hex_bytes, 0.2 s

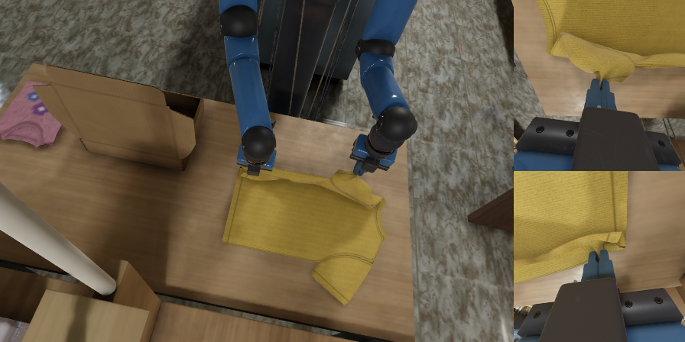R 80 866 507, 5 95 29, -98 0 18, 5. L 351 781 464, 2 100 9, -94 -1 33, 3. Base. Camera 901, 8 87 49, 100 -10 0

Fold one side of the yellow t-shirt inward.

800800800800800800EE572980B7D080785F756FFF800800800
